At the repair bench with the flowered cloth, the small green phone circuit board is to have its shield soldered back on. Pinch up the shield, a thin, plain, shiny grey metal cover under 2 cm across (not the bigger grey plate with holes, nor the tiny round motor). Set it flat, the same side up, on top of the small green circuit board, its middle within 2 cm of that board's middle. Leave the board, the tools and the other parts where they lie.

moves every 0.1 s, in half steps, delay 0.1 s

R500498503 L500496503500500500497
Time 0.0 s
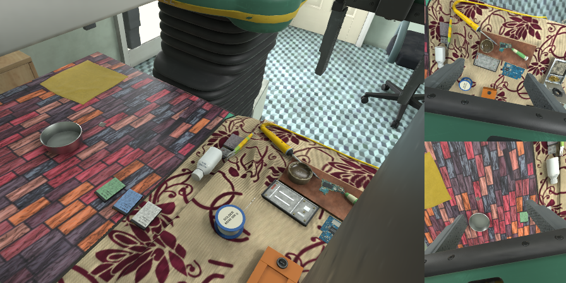C543 R455559379500600500582500443110e450460451 L558556341500600500582500443110e542452409

R492498509 L489500506500502500500
R477496519 L474506513500508500494
R458496531 L452514521500514500500
R440496543 L433520528500520500493
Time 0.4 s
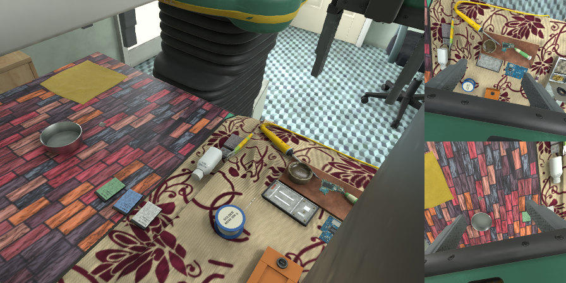C543 R450559383500600500582500443110e448458454 L553558343500600500579500439101e540451411

R426498552 L418526533500524500500
R418498558 L409528537500526500492
R417496559 L405532538498528501500
R415496561 L404532537498530501493
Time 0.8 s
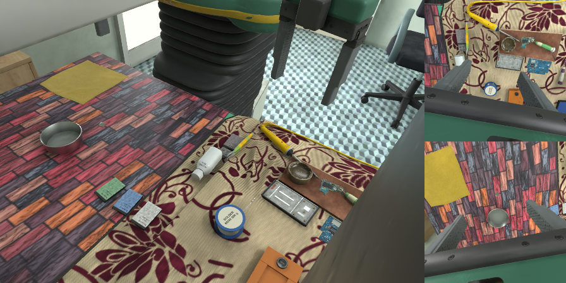C543 R436560392500600500582500443110e445455460 L536564349500600500568500427086e537450413

R415496561 L404532537500530500500
R415498561 L405532538500528500492
R418498558 L405534538500528503500
R423496554 L405534538500528503493
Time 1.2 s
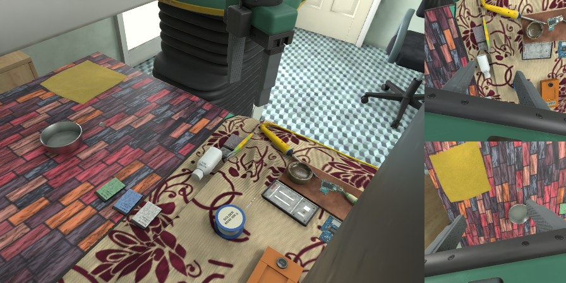C543 R418559405500600499582500443110e441451468 L516572357501600500551500414071e531450413

R434496548 L402532538500528500500
R445498540 L402532538500530500492
R458498531 L404532537500530503500
R472498523 L404532537500528503493
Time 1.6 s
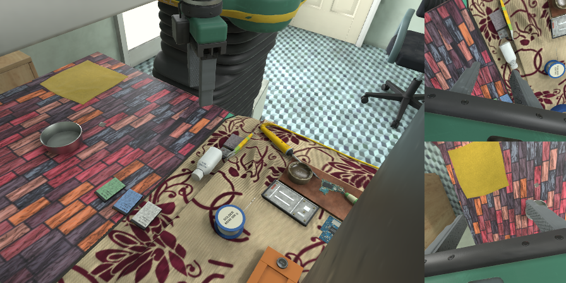C543 R404559414500600500582500443110e438450472 L495580365501600500530500405056e524453409

R484498513 L406532537498528501500
R492498506 L405534538500528500493
L404534537501528502500
L405534535500530503492
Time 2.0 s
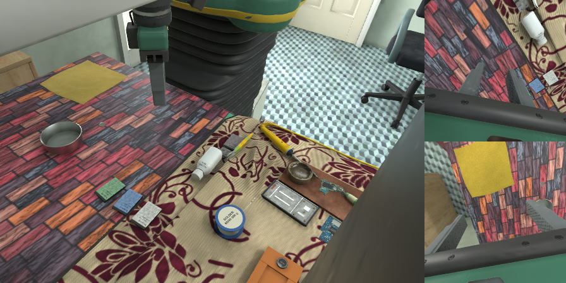C543 R401559416500600500582500443110e437450473 L474587372501600500510500400042e514457404

L406532537498530501500
L405532538498528501495
L406536537498528501500
L408540536500528503500
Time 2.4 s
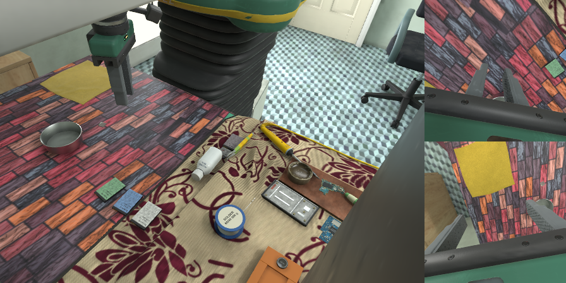C543 R401559417500600500582500443110e437450473 L451597381501600500485500401029e496468401

L420550531500526503500
L439562523498522501500
L461566516498514501500
L481560508
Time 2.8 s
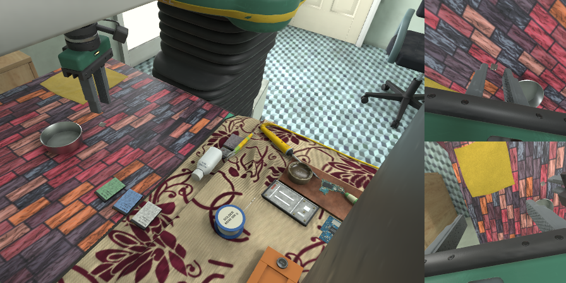C543 R401560417500600500582500443110e437450473 L438608386501600500471500404029e486477400

R504496502 L494548502
L500534500
L502518499
hold
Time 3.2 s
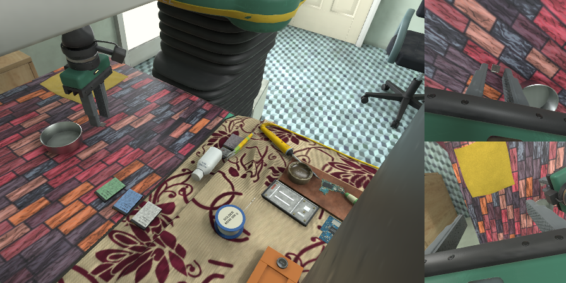C543 R401559417500600500582500443110e437450473 L436618387500600500470500405029e480486399

L503498500
hold
hold
hold
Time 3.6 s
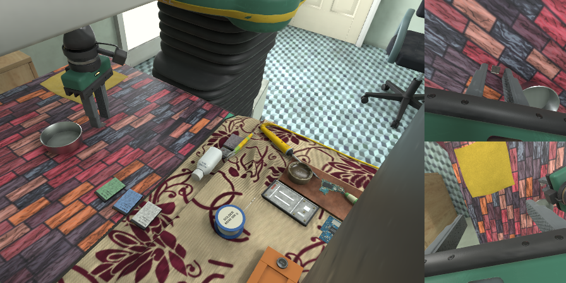C543 R401559417500600500582500443110e437450473 L436618387500600500470500405029e480486399

hold
R503494500 L503494500
hold
R504496502
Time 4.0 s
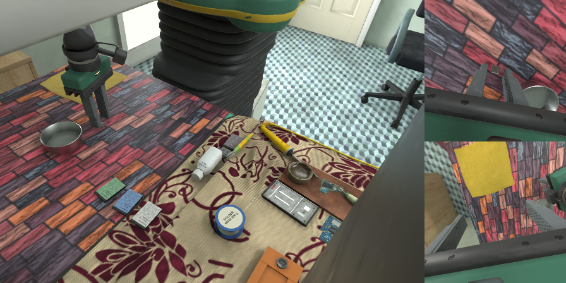C543 R401559417500600500582500443110e437450473 L436618387500600500470500405029e480486399

hold
hold
hold
L501500502
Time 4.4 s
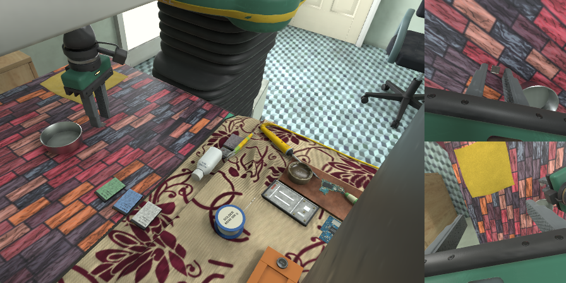C543 R401559417500600500582500443110e437450474 L436618387500600500470500405029e480486399

L503504500500502500500
L502506499
L500504500
L501504502
